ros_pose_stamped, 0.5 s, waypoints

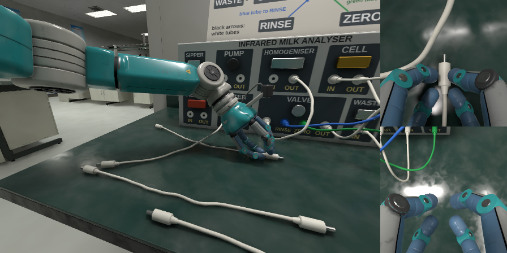R 448 -368 230, 57 0 -82, -57 -71 -40, 22, tips 0 -18 123, 18 0 123, 0 18 123, -18 0 123. L 536 -27 19, -7 -70 -71, -75 -42 50, 18, tips 0 16 124, 17 0 123, 0 -16 123, -16 0 124. Base. Head 19 19. Camera 166 30 192, 89 31 -33, 32 -95 0
right_pose: {position: {x: 0.4483, y: -0.3683, z: 0.2300}, orientation: {x: -0.883, y: 0.361, z: -0.278, w: 0.115}}
right_gripper: {position: 0.0221}
right_thumb: {thumb_x: 0.0000, thumb_y: -0.0178, thumb_z: 0.1231}
right_index: {index_x: 0.0180, index_y: 0.0000, index_z: 0.1228}
right_middle: {middle_x: 0.0000, middle_y: 0.0178, middle_z: 0.1230}
right_ring: {ring_x: -0.0179, ring_y: 0.0000, ring_z: 0.1231}
left_pose: {position: {x: 0.5362, y: -0.0270, z: 0.0192}, orientation: {x: 0.834, y: -0.398, z: 0.127, w: 0.360}}
left_gripper: {position: 0.0183}
left_thumb: {thumb_x: 0.0000, thumb_y: 0.0155, thumb_z: 0.1236}
left_index: {index_x: 0.0167, index_y: 0.0000, index_z: 0.1233}
left_middle: {middle_x: 0.0000, middle_y: -0.0162, middle_z: 0.1234}
left_ring: {ring_x: -0.0162, ring_y: 0.0000, ring_z: 0.1235}
base: {forward: 0.0000, left: 0.0000, turn_left: 0.000}
head: {pan: 0.331, tilt: 0.331}

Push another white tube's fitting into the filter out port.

right_pose: {position: {x: 0.4484, y: -0.3683, z: 0.2304}, orientation: {x: -0.882, y: 0.361, z: -0.279, w: 0.116}}
right_gripper: {position: 0.0226}
right_index: {index_x: 0.0181, index_y: 0.0000, index_z: 0.1228}
right_middle: {middle_x: 0.0000, middle_y: 0.0183, middle_z: 0.1226}
right_ring: {ring_x: -0.0181, ring_y: 0.0000, ring_z: 0.1229}
left_pose: {position: {x: 0.5362, y: -0.0272, z: 0.0186}, orientation: {x: 0.832, y: -0.404, z: 0.126, w: 0.359}}
left_gripper: {position: 0.0032}
left_thumb: {thumb_x: 0.0000, thumb_y: 0.0052, thumb_z: 0.1234}
left_index: {index_x: 0.0069, index_y: 0.0000, index_z: 0.1234}
left_middle: {middle_x: 0.0000, middle_y: -0.0116, middle_z: 0.1234}
left_ring: {ring_x: -0.0108, ring_y: 0.0000, ring_z: 0.1235}
